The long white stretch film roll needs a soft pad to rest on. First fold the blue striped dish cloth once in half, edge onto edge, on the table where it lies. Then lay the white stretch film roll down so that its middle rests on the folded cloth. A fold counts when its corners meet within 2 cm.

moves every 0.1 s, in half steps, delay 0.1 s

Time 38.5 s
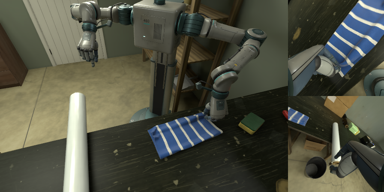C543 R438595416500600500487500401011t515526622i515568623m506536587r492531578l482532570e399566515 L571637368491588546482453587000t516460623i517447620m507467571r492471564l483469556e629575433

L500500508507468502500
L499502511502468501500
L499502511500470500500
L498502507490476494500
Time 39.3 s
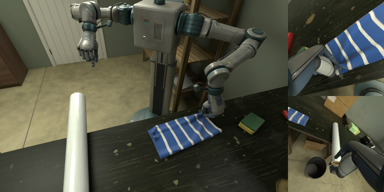C543 R438594416500600500487500401011t515526622i515568623m506536587r492531578l482532570e399566515 L570638370483594529452467581000t515460623i517447620m507467571r492471564l483469556e631576437

L500500500495500497500
L500502500
hold
L500500500
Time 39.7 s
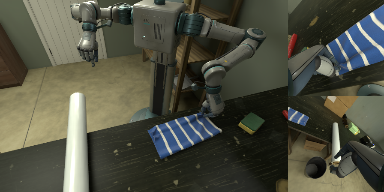C543 R438595416500600500487500401011t515526622i515568623m506536587r492531578l482532570e399566515 L570638370484595526451469582000t515460623i517447620m507467571r492471564l483469556e631576437

L500496500t501484493i502512496m500500503r499500502l500500502
L500494500t500495497i500503499m500501508r499499506l500500505
L500492500t499513499i498485502m499497514r499500509l499499512
L500490500t500515499i498482503r499498510l500499508
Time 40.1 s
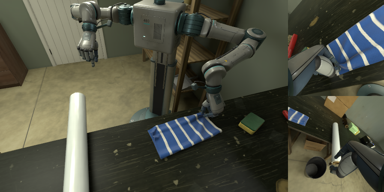C543 R438595416500600500487500401011t515526622i515568623m506536587r492531578l482532570e399566515 L570637370484595527452469582000t515462622i517445621m507468577r492471570l482469561e631576437

L500488500t500516499i498482502
L500486500500502500500t500507500i499493501m500498504r500499503l500499502
L499482498505510503500t500501500i500499500r500499502l500499505
L501478498510518506500
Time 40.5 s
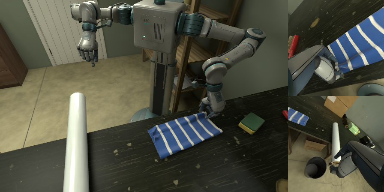C543 R438594416500600500487500401011t515526622i515568623m506536587r492531578l482532570e399566515 L570634370485595528454468583014t515476622i515429623m506464586r491469577l482468568e631576437

L511474493514526507500i500501500
L516476492516528506500
L513484495512518505500
hold
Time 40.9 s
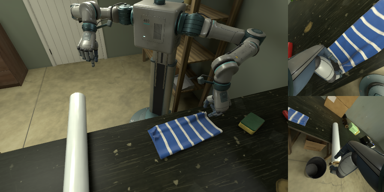C543 R438594416500600500487500401011t515526622i515568623m506536587r492531578l482532570e399566515 L572629369486591540471458586013t515475622i515430623m506464586r491468579l482468570e631576437

L500500500500502500500
hold
L500500500
L501502502i500503500
L495510505491502496500t500496499i501508499m500500499r500501498l501500500
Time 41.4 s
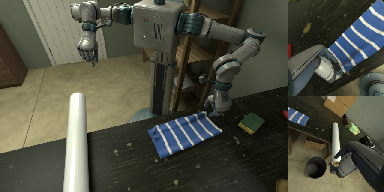C543 R438595416500600500487500401011t515526622i515568623m506536587r492531578l482532570e399566515 L572629369487591540471458586013t515475622i515430623m506464586r491468579l482468570e631576438

L488518509482502494500t500496500i500503499m500500501r500500499l500500501
L488522509478502493500t500495499i500506499m500501500r500501499l501500500
L492522508480502493500t500498501i500499500m500500501l500500501
L497518505487500497500t500498499i500501500m500500499
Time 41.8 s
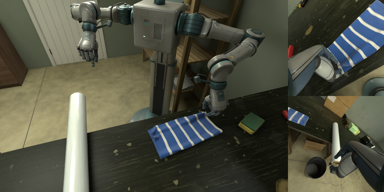C543 R438594416500600500487500401011t515526622i515568623m506536587r492531578l482532570e399566515 L571633371491596528471470591005t515470621i516437622m506464587r491469578l482468570e632578441

L500514500t501491497i501508498m500501496r500501496l501500497
L500508500500500500500t500498500i500497501m500499500r500500499l500499501
Lt500493498i500503499m500501499r500500497l501500499
L500500500t501489497i502508498m500502496r500501496l501501497
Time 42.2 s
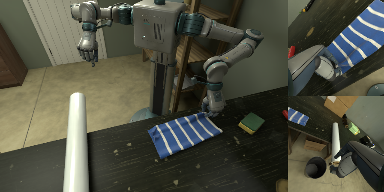C543 R438594416500600500487500401011t515526622i515568623m506536587r492531578l482532570e399566515 L570635371492597525471474592000t516466620i516438622m506464585r491469577l482468569e632579442

Lt499500501i500499500m500500502r500500501l500500502
Lt499502503i499494501
Lt499503503m500498504
Lt500499502
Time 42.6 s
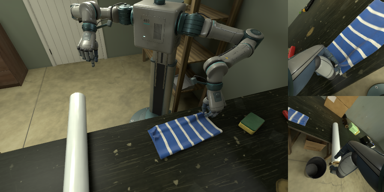C543 R438594416500600500487500401011t515526622i515568623m506536587r492531578l482532570e399566515 L571635371492597525471474592000t515463621i516437622m506464586r491469578l482468570e632579442

Lt500496500
Lt500495500
Lt500495500i500495501
Lt500495500
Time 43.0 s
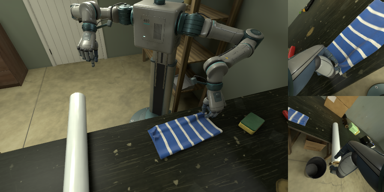C543 R438594416500600500487500401011t515526622i515568623m506536587r492531578l482532570e399566515 L571635371492597525471474592000t515461622i515435622m506463587r491469579l482468570e632579442

hold
Lt500494499
hold
Lt499494499
Lt499494499
hold
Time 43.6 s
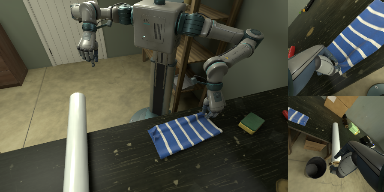C543 R438594416500600500487500401011t515526622i515568623m506536587r492531578l482532570e399566515 L571635371492597525471474592000t516458624i515430623m506462588r491469579l482468570e632579442

Lt500492496i501509499m500502498r500500499l501500500
Lt501485492i502517497m500502496r500501496l501500497
Lt499494498i500506499m500502499r500500499l500499501
Lt498498500i500504499
Lt499498498i500505499m500502499l500500502
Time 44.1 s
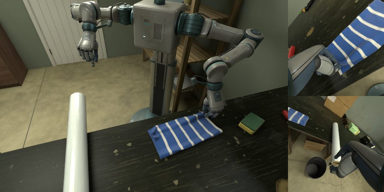C543 R438594416500600500487500401011t515526622i515568623m506536587r492531578l482532570e399566515 L571635371492597525471474592000t516456622i516439622m506462587r491469578l482468570e632579442

Lt500489494i502512497m500502496r500501496l501501498
Lt501482490i503518495l502501496
Lt501480490i503518494m501502496
Lm501502496r500501496l502500496
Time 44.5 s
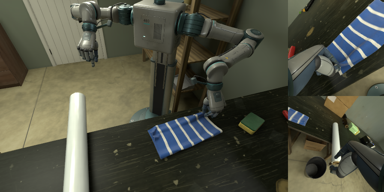C543 R438594416500600500487500401011t515526622i515568623m506536587r492531578l482532570e399566515 L570635371492597525471474592000t517457622i516443621m506463585r491470575l483469567e632579442

Lt501478490i503518493m501502496r500501496l502500496
Lm500502496r500501496
Lm500502496r500501496l501501496
Lm500502496r500501496l500501496
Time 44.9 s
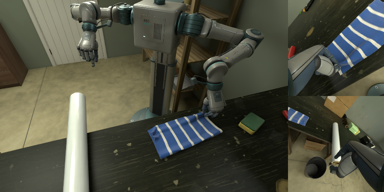C543 R438595416500600500487500401011t515526622i515568623m506536587r492531578l482532570e399566515 L571635371492597525471474592000t516457622i516442621m506464582r492471571l484469562e632579442

Lm500501496r500501496
L501504502507500502500m500501496r500501496l500500498
L501506502514500505500m501501496r500500496l500499498
L499506504511498503500m501501496r500500496
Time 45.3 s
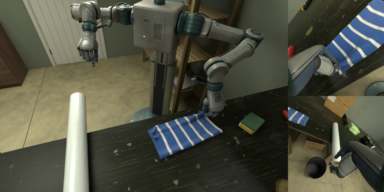C543 R438594416500600500487500401011t515526622i515568623m506536587r492531578l482532570e399566515 L571636371491595530471469591000t516456622i516441621m506464580r492472567l483470558e632578441

L498506507507496502500m501501496
L499504511502496499500m500501496r500500497
L501502510498496499500m500501496
L500502508491494496500m500501496
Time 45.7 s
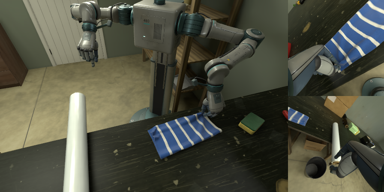C543 R438595416500600500487500401011t515526622i515568623m506536587r492531578l482532570e399566515 L570637373489594531469467589000t516456622i516441622m506464577r492472565l483469557e632578441

L498502509486494495500m500501496r500499498
L499502504489498497500
Lm500501497
L500500500
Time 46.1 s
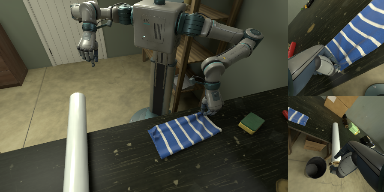C543 R438594416500600500487500401011t515526622i515568623m506536587r492531578l482532570e399566515 L570637374491597524466474591000t516456622i516441622m506465574r492471564l483469556e632579444

Lm500501498
Lt501480491i503519494
L500498500t500487494i502514496m500501501r500500502l501500503
L500496500t499501498i500504499m500500505r499499506l501501507
L500492500t499518500i499490501m500499511r500500509l499499509
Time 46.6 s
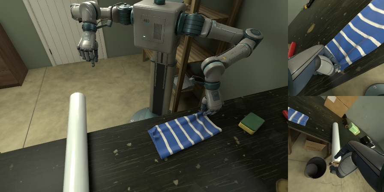C543 R438594416500600500487500401011t515526622i515568623m506536587r492531578l482532570e399566515 L570637374491597524466474591000t516456622i516441622m506466573r492471566l483469558e632579444

L500490500t499519500i499488502m500499508r499498510l499498511
L500488500t499517500i499487501m500498508l499498508
L500484500502500499500t499507500i499495500m500498505r499498504l500499505
L501480496509504502500t500501500m500499504l500500503
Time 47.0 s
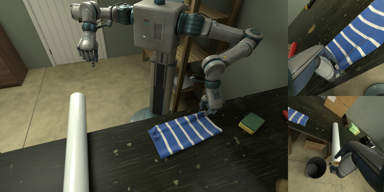C543 R438594416500600500487500401011t515526622i515568623m506536587r492531578l482532570e399566515 L570635374491597524466474591013t515475622i515430623m506464584r491469577l482468569e632579444

L504476491514508505500i500501500
L508470483516510504500
L510470481514512505500
L505480486
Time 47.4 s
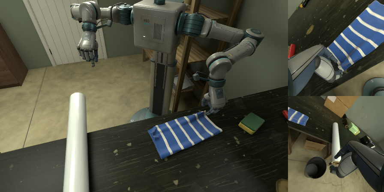C543 R438594416500600500487500401011t515526622i515568623m506536587r492531578l482532570e399566515 L571629372490594534472465589013t515475622i515430623m506464587r491468578l482468570e632578440

hold
L500500500500502500500
hold
hold
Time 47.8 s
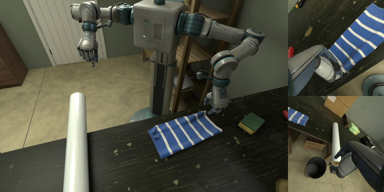C543 R438594416500600500487500401011t515526622i515568623m506536587r492531578l482532570e399566515 L571627371490593536476463590013t515475622i515431623m506464587r491468578l482468570e632577440

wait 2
Lt500501500i500498500m500500501
Lt500508501i501489500m499495508r500499503l500499502
Lt500520502i503479499m498475528r499493523l499495514
Lt500526501i504474497m497456534r496464541l494476531
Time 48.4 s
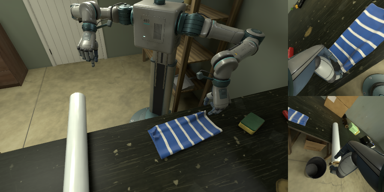C543 R438594416500600500487500401011t515526622i515568623m506536587r492531578l482532570e399566515 L572627371490593536476463590028t515482623i516421623m505458597r491468584l481467574e631577440

Lt500525499i505476496m499444526r496439538l489448531
Lt500517498m500457511r497439520l491442516
Lt500511498m500473502r500461503l496457501
Lt500505499m500487499r501483497l499477494
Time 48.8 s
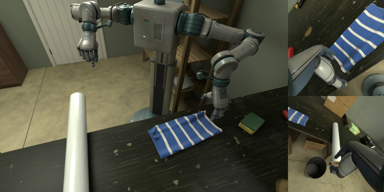C543 R438594416500600500487500401011t515526622i515568623m506536587r492531578l482532570e399566515 L572627371490593536476463590093t515508622i521397619m504402623r487404622l471409603e632577440

Lr501491497l501490496
L491494498500502500500r500494498l500494497
L476482494498506499500
R500500500 L456464489495514497500
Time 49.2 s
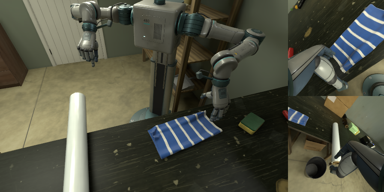C543 R438594416500600500487500401011t515526622i515568623m506536587r492531578l482532570e399566515 L569625370491593535477463590093t515510622i521397619m504395623r487395619l472399599e631576438

L436450486493520498500
L423446481491526498500
L413448477489528499500
L407458477489530497500
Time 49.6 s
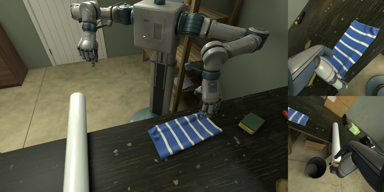C543 R438594416500600500487500401011t515526622i515568623m506536587r492531578l482532570e399566515 L553615366499595530494470595093t515510622i521397619m504395623r487394619l471399598e625569425

L403470478489532497500
L403482478487534497500
L405492477487534497500
L406498479489532499500
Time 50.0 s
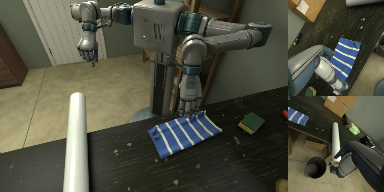C543 R438594416500600500487500401011t515526622i515568623m506536587r492531578l482532570e399566515 L532610361509597521517478596093t515510622i521397619m504395622r487394619l471398598e613559412

L405498477487532499500
L403498478487534497500
L403500478487534497500
L405500477487532499500
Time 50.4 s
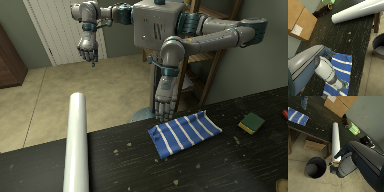C543 R438594416500600500487500401011t515526622i515568623m506536587r492531578l482532570e399565515 L511609356515598509540485590093t515510622i521397619m504395622r487394619l471398598e598552402

L405498475487534499500e432494468
L405498475487534497500e428498471
L405498475487534497500e428502475
L405498477487534497500e429506479
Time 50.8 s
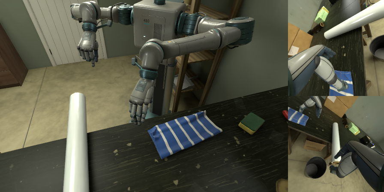C543 R438595416500600500487500401011t515526622i515568623m506536587r492531578l482532570e399566515 L490609351518598496562491578093t515510622i521397619m504395622r487394619l471398598e582551395

L407498477485532500500
L407500477487532499500
L407500475487534497500
L407500475487534497500
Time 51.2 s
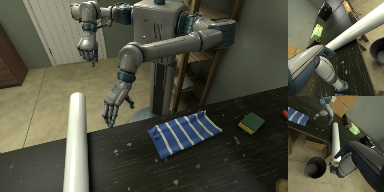C543 R438594416500600500487500401011t515526622i515568623m506536587r492531578l482532570e399565515 L469608346518597483579496561093t515510622i521397619m504395622r487394619l471398598e565552393

L405500475487534497500e419526498
L404504473487530499500e414532504
L402512472487528499500e404532512
L406516473489526499500e405534523
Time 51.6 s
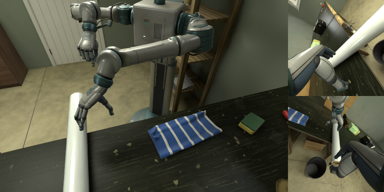C543 R438594416500600500487500401011t515526622i515568623m506536587r492531578l482532570e399565515 L448609341514595471591499541093t515510622i521397619m504395622r487394619l471398598e545558394

L413518475491522498500e403540533
L430516479492516500500
L452512483494510502500
L474506488496506501500
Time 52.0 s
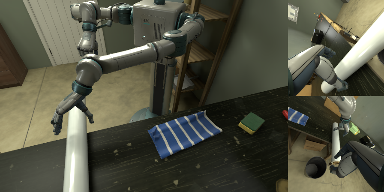C543 R438595416500600500487500401011t515526622i515568623m506536587r492531578l482532570e399565515 L432612337511593465596500529093t515510622i521397619m504395622r487394619l471398598e525565402

L492504494
hold
hold
hold
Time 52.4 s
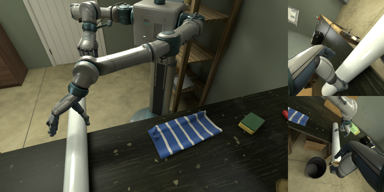C543 R438594416500600500487500401011t515526622i515568623m506536587r492531578l482532570e399565515 L431613337510593464596500528093t515510622i521397619m504395622r487394619l471398598e523566403

hold
L500518500
L498538499
L496554499
L496562499500498500500
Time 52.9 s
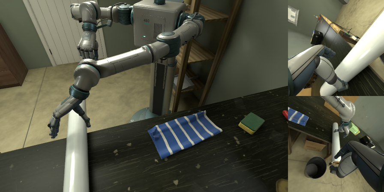C543 R438594416500600500487500401011t515526622i515568623m506536587r492531578l482532570e399565515 L430618337511593464596500528093t515510622i521397619m504395622r487394619l471398598e522569404

L496566501
L498558499
L498544499
L498530499498498501500
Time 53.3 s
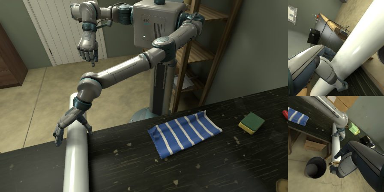C543 R438594416500600500487500401011t515526622i515568623m506536587r492531578l482532570e399565515 L430632336511593465596500529093t515510622i521397619m504395622r487394619l471398598e518575407

L498514501
hold
hold
Lt500493500i500505501m500507500r500507500l500504502
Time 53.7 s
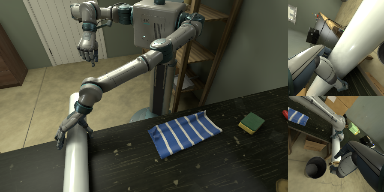C543 R438594416500600500487500401011t515526622i515568623m506536587r492531578l482532570e399565515 L429634336511593464595500530093t515510622i521397619m504395622r487394619l471398598e518576408

Lt500487500i500511503m500513500r500513500l501508504
Lt500488500m500513500r500512500
Lt500488500i500506502m500513500r500512500l501506503
Lt500495500i500512501m500513500r500512500l500507503
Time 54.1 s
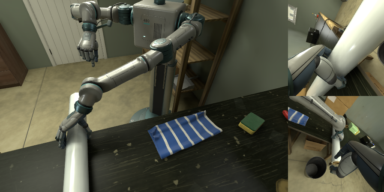C543 R438594416500600500487500401011t515526622i515568623m506536587r492531578l482532570e399565515 L430634336511593464595500530075t515498622i521407622m504409623r487408619l472406602e518576408

L500500500t500501500r500511500l500508503
Lt500489500i500510501m500501500r500501500l500507503
Lt501473498i500510501m500501500r500502500
Lt502461495i500514501m500504500r500503500
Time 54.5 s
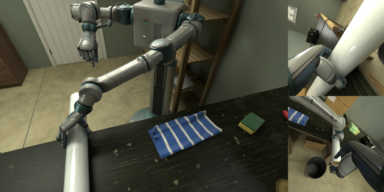C543 R438594416500600500487500401011t515526622i515568623m506536587r492531578l482532570e399565515 L430634336511593464596500530070t515498622i521412623m504413623r487413619l472415605e518576408

Lt501465495i499517501m500507499
Lt501465494i499522500m500511499l500503501
Lr501505500
hold
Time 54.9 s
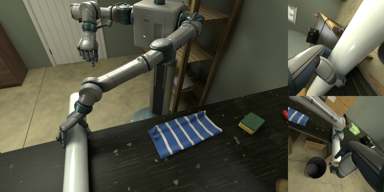C543 R438594416500600500487500401011t515526622i515568623m506536587r492531578l482532570e399565515 L429634336511593464595500530069t515496623i520411623m504413623r487412619l472417606e518576408

L502498499
L508480500
L521458501e552472460
L536436503500500500500
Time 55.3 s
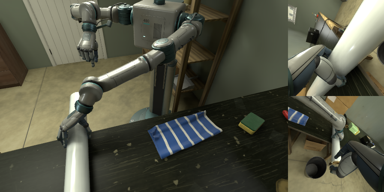C543 R438595416500600500487500401011t515526622i515568623m506536587r492531578l482532570e399565515 L431631336511593464596500530069t517497623i521412623m504413623r488413619l472418606e523573404

L552422509
L574440514
L593462515e620466461
L607484514502500499500t498465493i500520500m500509499e621476471
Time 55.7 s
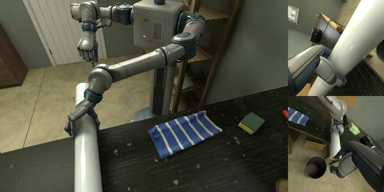C543 R438595416500600500487500401011t515526622i515568623m506536587r492531578l482532570e399565515 L446620338511592464596500529069t517496623i521412623m504413623r488413619l472418606e545564394

L609488515e620480483
L610492517
L610492517
L607494516
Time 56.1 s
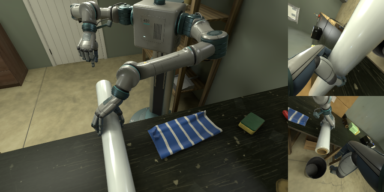C543 R438595416500600500487500401011t515526622i515568623m506536587r492531578l482532570e399565515 L470619341511593464596500529069t516496623i521412623m504413623r488413619l472418606e570560392

L609494515e602502519
L609494515
L609492515
L608490517
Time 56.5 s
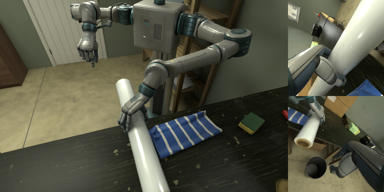C543 R438595416500600500487500401011t515526622i515568623m506536587r492531578l482532570e399566515 L494619344511593464596500529069t516496623i521412623m504413623r488413619l472418606e593561397

L610492517502500499500
L607494516
L609494513
L605496514
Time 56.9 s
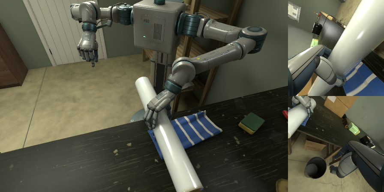C543 R438595416500600500487500401011t515526622i515568623m506536587r492531578l482532570e399566515 L518619347511593464596500529069t516496623i521412623m504413623r488413619l472418606e612564410

L599502514
L585516511t497465493i500520500
L567530510
L543542507
